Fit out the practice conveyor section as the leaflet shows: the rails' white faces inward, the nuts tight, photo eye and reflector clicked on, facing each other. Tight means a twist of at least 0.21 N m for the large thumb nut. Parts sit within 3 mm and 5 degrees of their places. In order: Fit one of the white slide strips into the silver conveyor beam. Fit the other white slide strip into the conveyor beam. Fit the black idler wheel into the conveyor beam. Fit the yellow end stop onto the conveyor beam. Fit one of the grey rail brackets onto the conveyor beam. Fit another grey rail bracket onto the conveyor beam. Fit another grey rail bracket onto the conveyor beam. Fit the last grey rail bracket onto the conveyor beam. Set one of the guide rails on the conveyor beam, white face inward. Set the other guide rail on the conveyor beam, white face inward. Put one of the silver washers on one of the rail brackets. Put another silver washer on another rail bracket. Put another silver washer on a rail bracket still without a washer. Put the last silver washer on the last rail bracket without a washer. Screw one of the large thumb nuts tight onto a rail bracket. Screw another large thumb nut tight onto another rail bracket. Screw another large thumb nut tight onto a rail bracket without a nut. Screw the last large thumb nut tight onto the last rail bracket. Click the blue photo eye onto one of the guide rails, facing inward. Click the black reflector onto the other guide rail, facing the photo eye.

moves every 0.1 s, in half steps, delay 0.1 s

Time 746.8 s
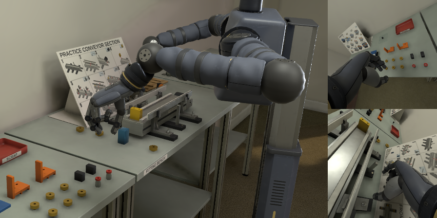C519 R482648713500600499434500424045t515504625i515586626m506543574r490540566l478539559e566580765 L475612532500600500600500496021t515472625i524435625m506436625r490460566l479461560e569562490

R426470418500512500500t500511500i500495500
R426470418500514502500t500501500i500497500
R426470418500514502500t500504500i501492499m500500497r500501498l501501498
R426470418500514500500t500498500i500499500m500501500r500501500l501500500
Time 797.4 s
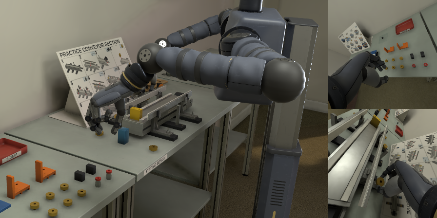C519 R497652728500600500439500421014t515526624i515565625m507545563r490542556l478542551e579573766 L475612532500600500600500496021t515472625i524435625m506436625r490460566l479461560e569561490

R500500500
R500502500500502500500
R502506500
R502510500
R500510500
R500510500
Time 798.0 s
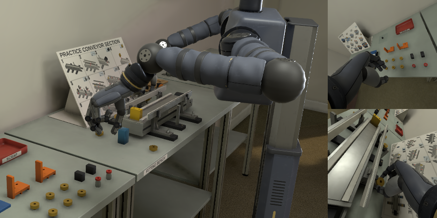C519 R497653728500600500438500421014t515526624i515565625m507545563r490542556l478542551e579573766 L475612532500600500600500496021t515472625i524435625m506436625r490460566l479461560e569561490

R500510500
R500510500
R500506500
hold
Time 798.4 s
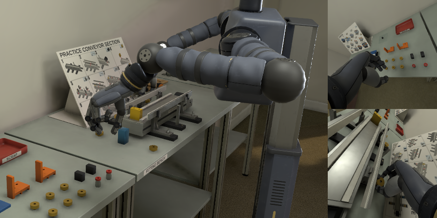C519 R497656728500600499438500421014t515526624i515565625m507545563r490542556l478542551e578574766 L475612532500600500600500496021t515472625i524435625m506436625r490460566l479461560e569561490

hold
R502500500500498500500t500507498i501493498
R502500504496494494500t500502500i500498500
R504500508494488488500t500499500i500501500
R504500510492486486500t500497500i500501500
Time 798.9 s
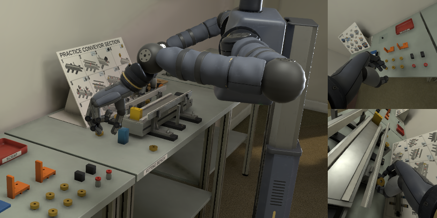C519 R497656728502600498440500420014t515527624i515567625m507545563r490542556l478542551e578575766 L475612532500600500600500496021t515472625i524435625m506436625r490460566l479461560e569561490

R504500512492488488500t500495500i501501499
R502500512t500493500i501503499m500500501r500500501l500500501
R502500514t500496500i501502499m500499505r500500503l501498503
R500500514m500500506r500499503l501497504
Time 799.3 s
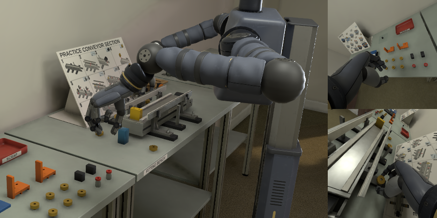C519 R497656730510599494447500415022t515522624i515574625m507545563r490542556l478542551e574578766 L475612532500600500600500496021t515472625i524435625m506436625r490460566l479461560e569561490

R498500514t500499501i500498500m500500506r500498507l500499503
R496500514i500496500m499500506r500499505l500500502
R498500516t500499500i499494500l500500502
R500502516i500492500m500499504r500500502
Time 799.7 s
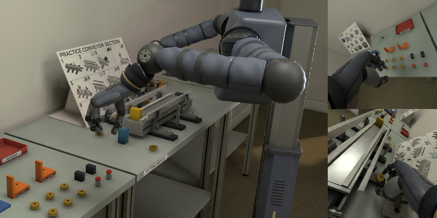C519 R497656732510599494447500415028t515519625i515580626m507544571r490540563l478540555e574578766 L475612532500600500600500496021t515472625i524435625m506436625r490460566l479461560e569561490

R504502516i500491500r500500502l500500502
R506502514i501489499
R508502514i501488499l500500502
R508502514i502487498r500500501
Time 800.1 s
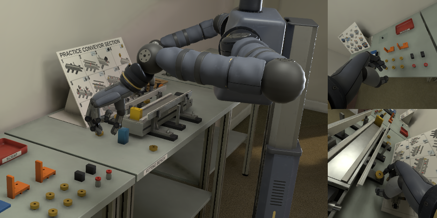C519 R497656734510599494447500415028t515519624i514580626m506543574r490540565l478540557e574578766 L475612532500600500600500496021t515472625i524435625m506436625r490460566l479461560e569561490

R512502512i503487498
R516502508i503488498l501500501
R518500504500498498500
R518500500i502495500
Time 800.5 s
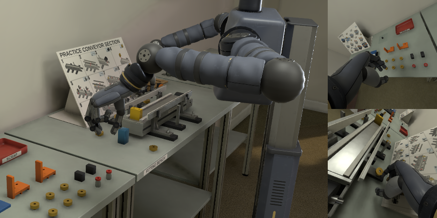C519 R498656737509599494446500416023t515519624i515571624m507543574r490541566l478540559e575577766 L475612532500600500600500496021t515472625i524435625m506436625r490460566l479461560e569561490

R516502498i501500501l500499501
R512502496i500503501
R510502494i500505501
R510502492i500507501
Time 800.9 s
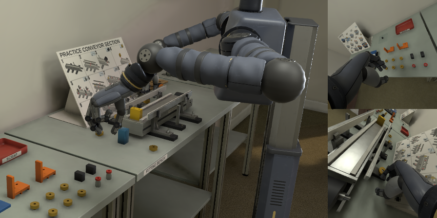C519 R501656738510599494446500416020t515519624i516565624m507543574r490540566l479539560e577575766 L475612532500600500600500496021t515472625i524435625m506436625r490460566l479461560e569561490

R512502490i500508501
R512502488i499509502
R508502486i499510502
R502502486i499511501
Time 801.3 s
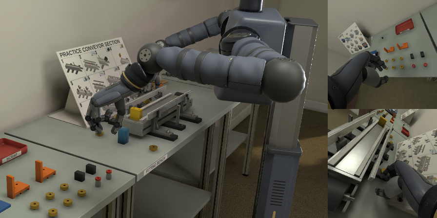C519 R503656737510599494447500415021t515519624i516567624m507543574r490540566l478539560e579574766 L475612532500600500600500496021t515472625i524435625m506436625r490460566l479461560e569561490

R500502484i499512501
R498502484i499514501
R496502484i499515501
R492502484i498516501
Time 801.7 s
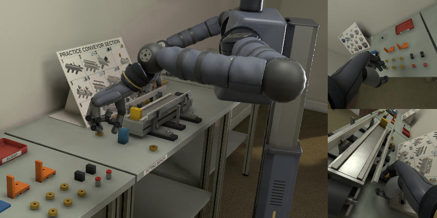C519 R505656734510599494447501415021t515519624i516568625m507543574r490540566l478539560e579573766 L475612532500600500600500496021t515472625i524435625m506436625r490460566l479461560e569561490

R488502486i498516501 L498502498
R482500490i497515500
R482500492
R484500494i497504499
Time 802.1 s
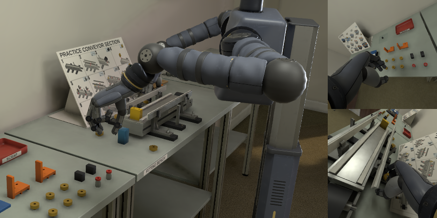C519 R504656732511599494447501415027t515519624i516579626m507543574r490540566l478539560e578574766 L475612532500600500600500496021t515472625i524435625m506436625r490460566l479461560e570561490

R488498498i498499500
R490498500i500494500 L500498502
R490500500i501491500
R488500502i501490500
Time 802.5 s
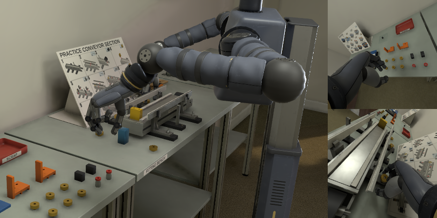C519 R501656731511599494447501415030t515519624i513584625m507543574r490540566l478539560e577576766 L475612532500600500600500496021t515472625i524435625m506436625r490460566l479461560e570561490

R488500504i501490500
R488500508i501491499
R490500512i501491499 L500500502
R494500516i500490499
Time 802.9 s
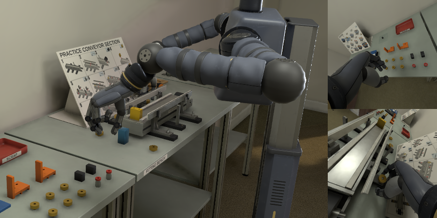C519 R499656730511599494447500415027t515519624i515578626m507543574r490541566l478539560e575577766 L475612532500600500600500496021t515472625i524435625m506436625r490460566l479461560e569561490

R496500516
R496500516i500488499
R500502516
R504502516i502487498
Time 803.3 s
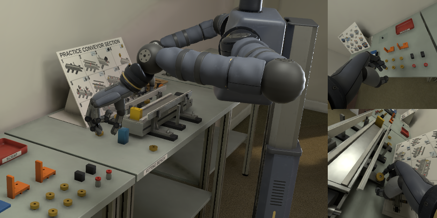C519 R497656732510599494447500415027t515519624i514578626m507543574r490540566l478539560e574578766 L475612532500600500600500496021t515472625i524435625m506436625r490460566l479461560e569561490

R508502516i502487498
R510502514i503487498
R512500512i503487498
R516500508
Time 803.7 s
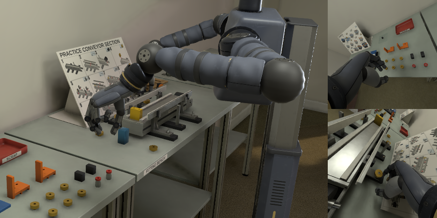C519 R496656735510599494446500416025t515519624i514574625m507543574r490540566l478539560e574578766 L475612532500600500600500496021t515472625i524435625m506436625r490460566l479461560e569561490

R516500504i501495499
R516500502i501498500
R514500500i501502501 L502500498
R514502500i501504501
